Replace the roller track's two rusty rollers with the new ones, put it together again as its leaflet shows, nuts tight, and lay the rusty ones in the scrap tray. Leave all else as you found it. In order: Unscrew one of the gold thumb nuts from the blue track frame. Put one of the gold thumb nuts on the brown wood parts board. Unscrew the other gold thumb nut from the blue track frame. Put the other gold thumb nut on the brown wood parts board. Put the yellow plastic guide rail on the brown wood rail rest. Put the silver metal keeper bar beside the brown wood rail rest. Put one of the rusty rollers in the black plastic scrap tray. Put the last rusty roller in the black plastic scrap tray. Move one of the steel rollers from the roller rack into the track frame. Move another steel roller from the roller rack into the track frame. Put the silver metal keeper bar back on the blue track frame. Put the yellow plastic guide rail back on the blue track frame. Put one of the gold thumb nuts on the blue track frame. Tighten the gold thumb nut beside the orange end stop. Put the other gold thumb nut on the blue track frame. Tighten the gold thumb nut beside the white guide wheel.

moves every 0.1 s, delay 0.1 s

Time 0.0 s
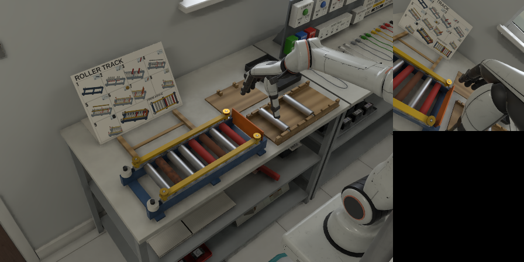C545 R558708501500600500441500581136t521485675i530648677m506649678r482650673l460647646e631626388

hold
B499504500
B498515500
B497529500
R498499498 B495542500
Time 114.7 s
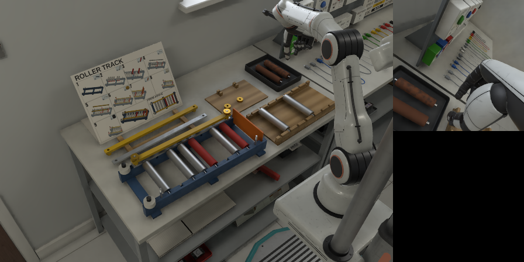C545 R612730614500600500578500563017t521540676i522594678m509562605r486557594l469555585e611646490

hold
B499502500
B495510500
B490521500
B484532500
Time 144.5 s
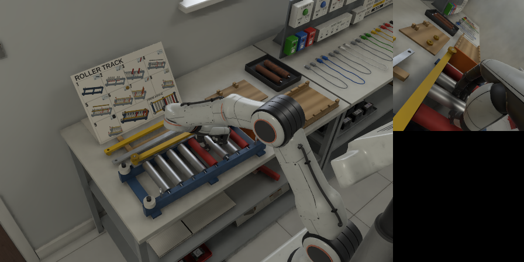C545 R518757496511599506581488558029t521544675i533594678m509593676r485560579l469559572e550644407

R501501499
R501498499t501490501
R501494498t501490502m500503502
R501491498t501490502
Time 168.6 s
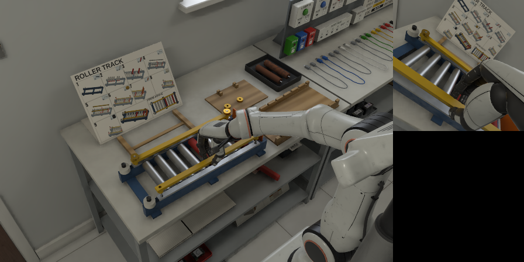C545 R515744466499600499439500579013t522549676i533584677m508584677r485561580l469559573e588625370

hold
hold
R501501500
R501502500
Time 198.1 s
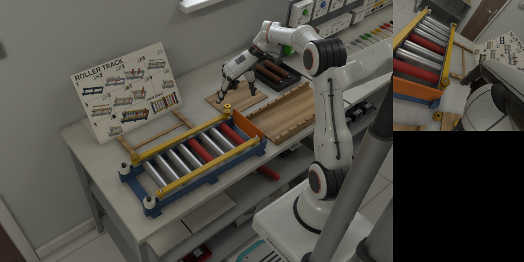C545 R542741550500600498406499467098t521484675i521644678m509562605r486557594l470555585e593643471

Rt500512502i500494501
Rt500516501i500490500
Rt500513501i500493499
Rt500511500
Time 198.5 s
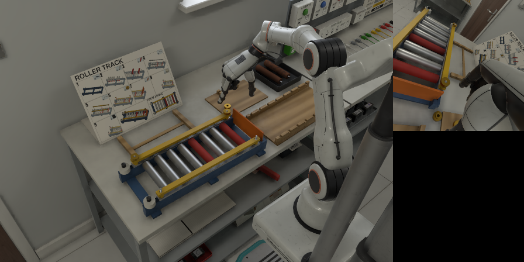C545 R542741550500600498406499467082t521496677i521635680m509562605r486557594l470555585e593643471

Rt500512500i500494499
Rt500510500i500489500
Rt500510500i500489500
Rt500509499i500488500
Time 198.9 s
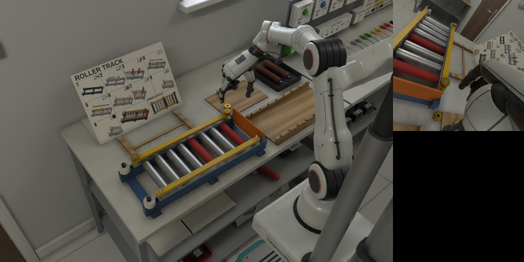C545 R542741550500600498406499467062t521511677i522626678m509562605r486557594l470555585e593643471

Rt500509496i500489495
Rt500508492i500488488
Rt501509485i502488480
Rt501507485i502490484
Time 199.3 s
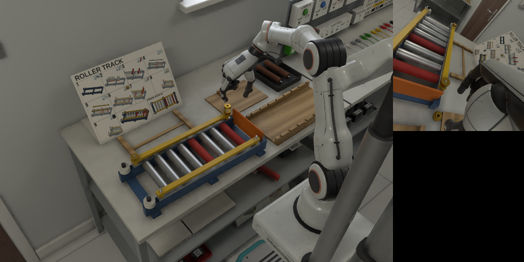C545 R542741550500600498406499467041t521523673i522609672m509562605r486557594l470555585e593643471

Rt500503491i501496491
Rt501506493i500497498
Ri500497500
Rt501504496
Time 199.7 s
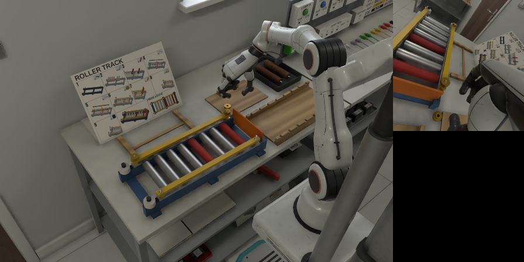C545 R542741550500600498406499467029t522531658i523599656m509562605r486557594l470555585e593643471

Ri500499500
Rt500501500
Rt500502500
R501508499
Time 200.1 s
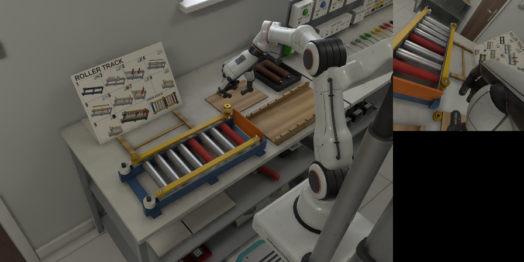C545 R542741550500600498406499467023t523535655i524597657m509562605r486557594l470555585e593643471

R501520500
R501531500499499500500
R501536499
R500540499500500499500
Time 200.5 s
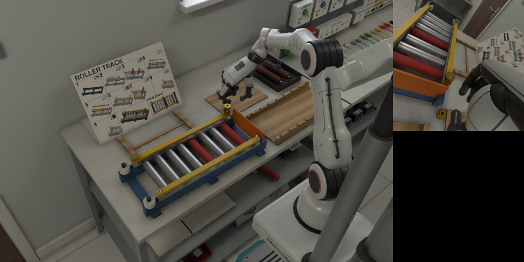C545 R542751550500600497406499466022t523536654i524597657m509562605r486557594l470555585e592645474

R499540499
R499535499
R500527499
R501514499
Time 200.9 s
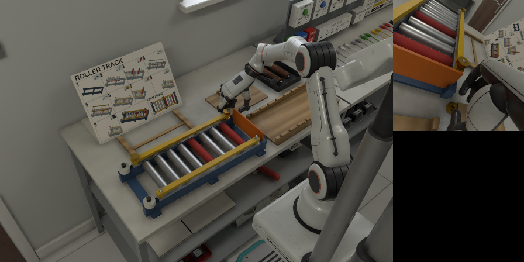C545 R542768550501600496406500467022t523536654i524597657m509562605r486557594l470555585e590651480

hold
R500499500500499500500
hold
R500499499500500500500
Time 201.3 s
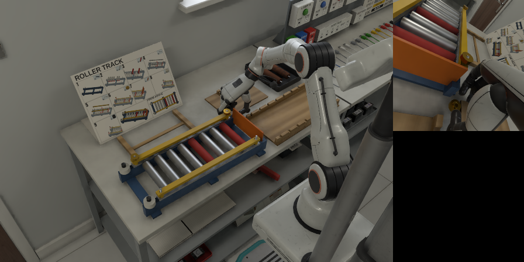C545 R542770550501600496406500466022t523536654i524597657m509562605r486557594l470555585e590652482

hold
hold
R501503500
R501508500
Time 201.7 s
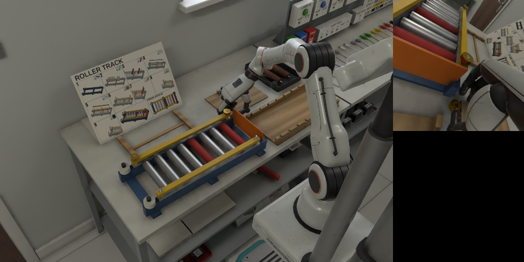C545 R542770550501600497406500466022t523536654i524597657m509562605r486557594l470555585e590652482

R501510500
R501508500
R501505500
R500504500
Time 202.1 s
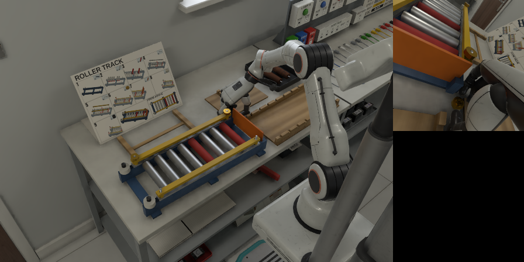C545 R543774550501600496406500466022t523536654i524597657m509562605r486557594l470555585e590654483

R500502500
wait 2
Rt501503500i500497500
Rt501504500i500496500
Rt501504500i501496500
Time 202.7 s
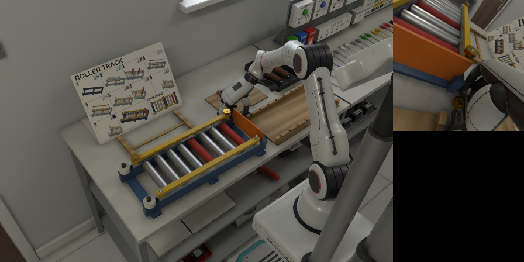C545 R542775550501600496406499466020t524538654i524595656m509562605r486557594l470555585e590655484

Rt500503500i500496501
Rt500502500i500496501
Rt500502500i500496501
Rt500503500i500495500
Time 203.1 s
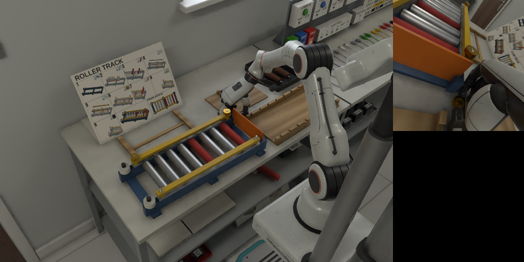C545 R542775550501600496406500466013t524542654i525590656m509562605r486557594l470555585e590655484

Rt500503500
Rt500499500i500499500
Rt500501499i500498499m500500498r500500497l500501498
Rt500502499m500499495r500500496l501500496
Rt501504499i501496499r500500496l501501496
Rm500500495r500500496l501501496
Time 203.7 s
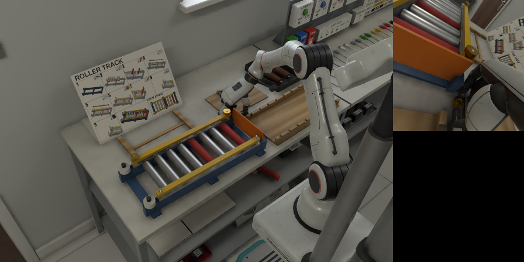C545 R542775550501600496406500466011t524542654i525588656m509562602r486557591l470556582e590655484

Rm500500495r500500496l501501496
R500497499r500501496
R500494499m500500496r500501496l500501497
R500491499m500501496r500501496l500501497
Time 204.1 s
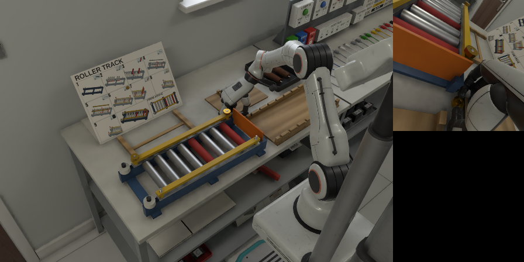C545 R542775550501600496406500466011t525543655i525588656m509562596r486558586l470557577e590654484

R500489500
R500489500m500501498r499502498l500501498
R500491500
R500494499
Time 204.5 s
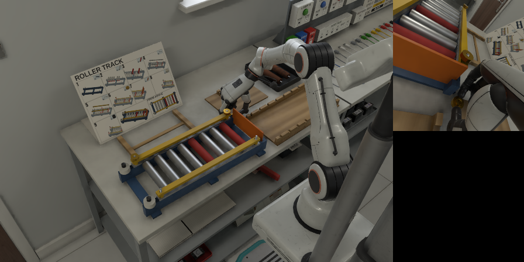C545 R542771550501600497406500466011t525543655i525588656m509563592r486559582l470558574e590653482

hold
hold
R498493502500502500500
R493485506501505500500
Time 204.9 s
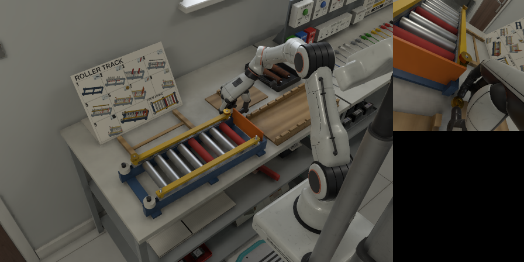C545 R542770550501600496406500466011t525543655i525588656m509563592r486560582l469559574e590652482

R486480512502514498500
R480481517504523496500
R478487519505527494500
R480492518505528493500
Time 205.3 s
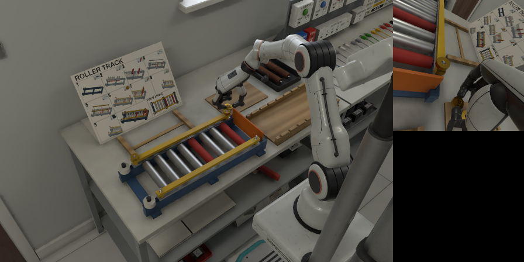C545 R536762557505600499401505491011t525543655i525588656m509563592r486560582l469559574e589649478

R482495516505526494500
R483495515505525494500
R485496514505522494500
R486497512506520494500
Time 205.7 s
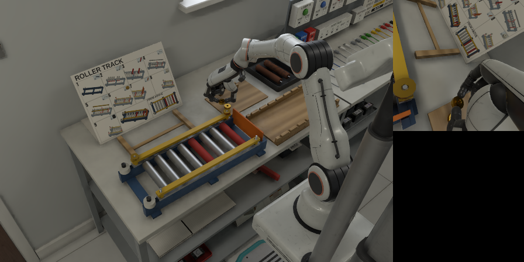C545 R529761564515599499406515530011t525543655i525588656m509563592r486560582l469559574e584646473

R487499510508517494500t500505499i500496499m500500499r500501499
R488499508510515493500
R490500506511512493500
R492501504512509494500
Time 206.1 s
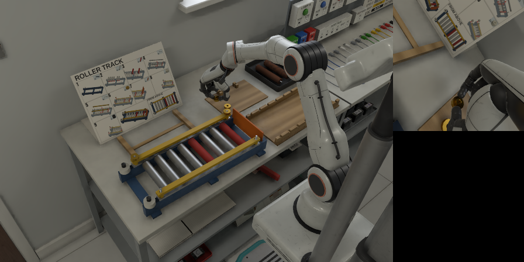C545 R524761569525597504418519554011t524543655i525588657m509563591r486560581l469559574e579645470

R493502502512506494500
R494501501512505493500
R495501500511504493500
R495502499510504493500
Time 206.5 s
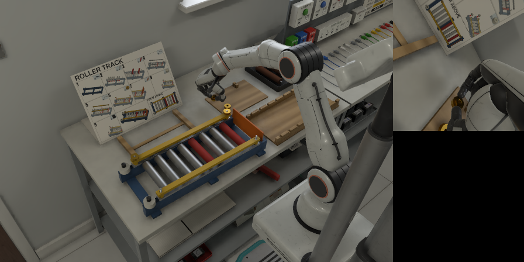C545 R522761571535593516426517565011t524543655i525588657m509563591r486560581l469559574e575644467

R495502500511504493500
R495503500511504492500
R495503500512505490500
R494504500514506489500
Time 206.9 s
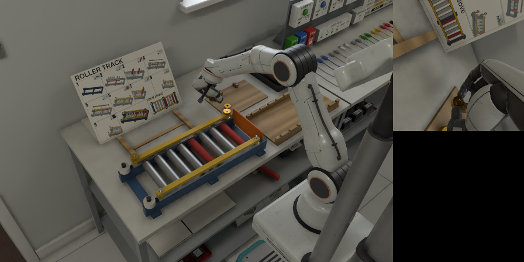C545 R520762572545585526433514573011t524543655i525588657m509563591r486560581l469559574e570645465

R493506500517505487500
R494508499519504485500
R495511498520503483500
R496511497520501484500
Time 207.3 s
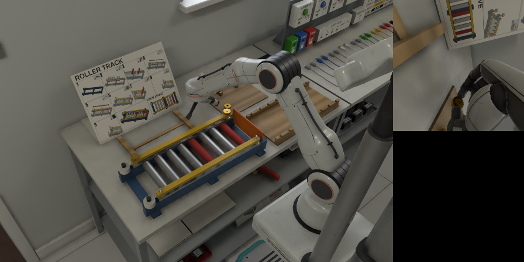C545 R518764573562568540441507580010t524543655i525588657m509563591r486560581l469559574e560651464

R497510497517500487500
R499505498511500491500
R501503499505500495500
hold
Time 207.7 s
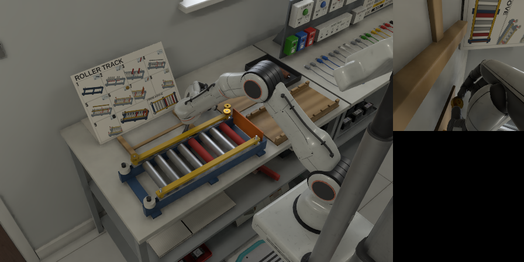C545 R518767573572548551442500582010t524543655i525588657m509563591r486560581l469559574e550660465

R501499500
hold
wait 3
R502499500
hold
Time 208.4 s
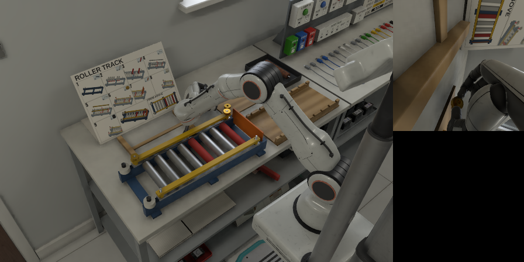C545 R518767573572547551442500582010t524543655i525588657m509563591r486560581l469559574e550660466

hold
hold
R502502501
R503505502
R504506502
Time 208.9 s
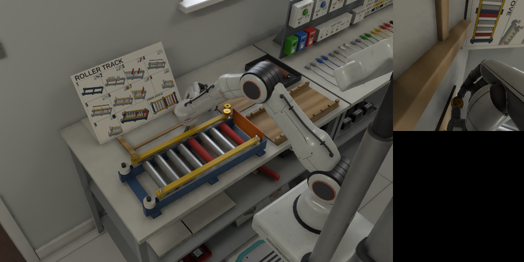C545 R518768573572547551442500582010t524543655i525588657m509563591r486560581l469559574e550661466

R503505501
R503503501
R502501501
R502500501
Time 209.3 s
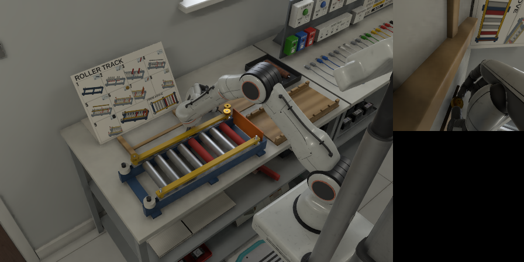C545 R519770574572547551442500582010t524543655i525588657m509563591r486560581l469559574e549662467

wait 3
Rt500502499i500498499
Rt500501500i500499500
Rt500499500i500501500
Rt500498500i500502500
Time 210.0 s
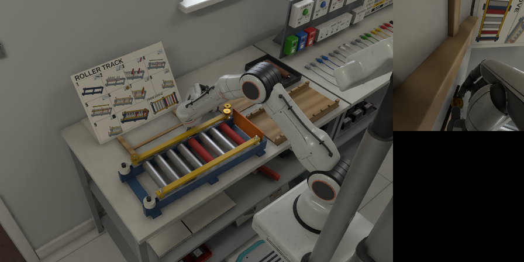C545 R520770574572547551442500582011t524543655i525588657m509563591r486560581l469559574e549662467

Rt500497500i500502500
Rt500497500i500503500
Rt500496500i499506500m500499505r500498504l500499502
Ri499505499m500500508r500497505l500500505
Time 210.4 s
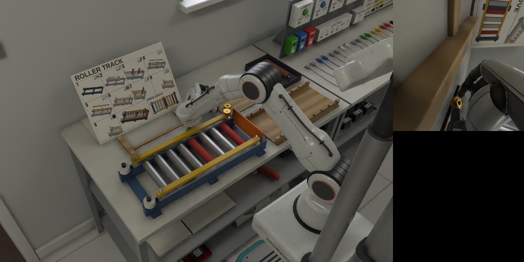C545 R519770574572547551442500582015t524540655i525590657m509563591r486560581l469559574e549662467

Rm500499510r500496506l500499505
Rm499500508r500497505l500500504
Rm499500506r500498504l501497505
Rr500500503
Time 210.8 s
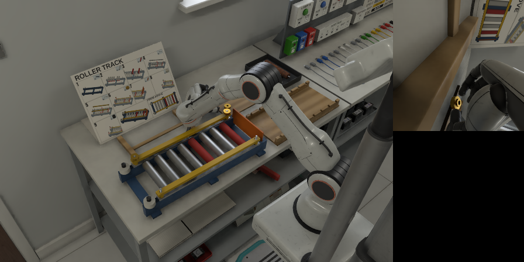C545 R520770574572547551442500582020t524537655i524595656m509562602r486556588l469558579e549662467

R501499499m500500502r500501502l501498504
Rr500501502
R499497498r500501502
R497495497r500501502
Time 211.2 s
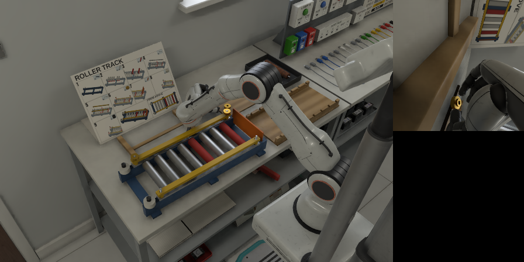C545 R519770574572547551442500582020t524537655i524596656m509562605r486556592l470555584e549662467

R496493496
R494492495
R495493496
hold
